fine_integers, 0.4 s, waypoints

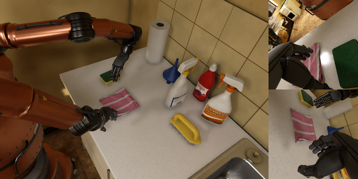R 486 106 101, 18 7 -98, 9 99 9, 40, tips 13 13 105, 18 65 105, 3 65 105, -11 66 102. L 438 421 79, -2 -5 -100, 25 97 -5, 81, tips 12 10 103, 18 -89 104, 3 -90 105, -10 -90 102. Camera 631 -305 768, -9 68 -73, 97 22 8
48641,10591,10143,1456,29583,1187,3979,1310,1284,10470,1756,6505,10514,347,6541,10540,-1084,6612,10224,43792,42134,7874,-3924,-30974,803,8060,1213,1023,10309,1772,-8941,10406,322,-8957,10511,-1029,-9012,10244

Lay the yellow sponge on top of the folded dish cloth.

48690,10564,10149,1427,29583,1182,4013,1320,1267,10456,1750,6497,10509,350,6496,10536,-1081,6569,10222,42272,45452,7620,-8688,-29934,954,8060,1299,1000,10285,1769,-8961,10399,300,-8988,10498,-1025,-9032,10238
